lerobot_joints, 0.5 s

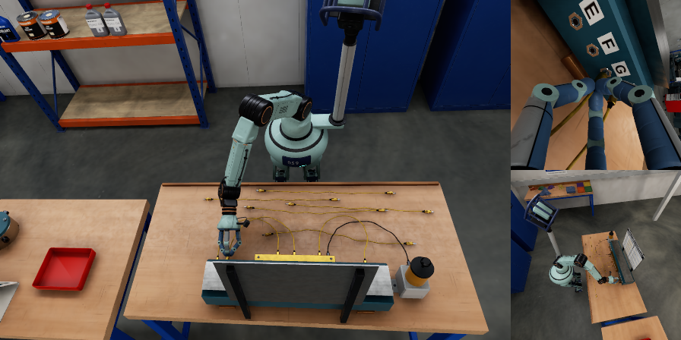R joints 32 43 101 -49 -42 88, 629 -278 65, 88 0 -47, 23 -87 44, 2, tips 0 -10 145, 6 4 145, -9 5 146. Torso joints 280. Base. Camera 1204 -18 1310, -62 -11 -78, -6 99 -10
{"j1.pos": 32.4, "j2.pos": 42.5, "j3.pos": 101.1, "j4.pos": -48.9, "j5.pos": -41.5, "j6.pos": 88.3, "grip.pos": 1, "thumb_x.pos": 0.0, "thumb_y.pos": -9.8, "thumb_z.pos": 145.1, "index_x.pos": 6.4, "index_y.pos": 3.6, "index_z.pos": 145.2, "middle_x.pos": -8.7, "middle_y.pos": 4.9, "middle_z.pos": 145.7, "t1.pos": 280.0, "forward.pos": 0.0, "left.pos": 0.0, "turn_left.pos": 0.0}

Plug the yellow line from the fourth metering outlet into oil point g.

{"j1.pos": 32.5, "j2.pos": 43.2, "j3.pos": 99.8, "j4.pos": -49.7, "j5.pos": -41.1, "j6.pos": 89.3, "grip.pos": 0, "thumb_x.pos": 0.0, "thumb_y.pos": -8.8, "thumb_z.pos": 145.1, "index_x.pos": 4.6, "index_y.pos": 2.9, "index_z.pos": 144.1, "middle_x.pos": -5.8, "middle_y.pos": 3.8, "middle_z.pos": 144.6, "t1.pos": 280.0, "forward.pos": 0.0, "left.pos": 0.0, "turn_left.pos": 0.0}
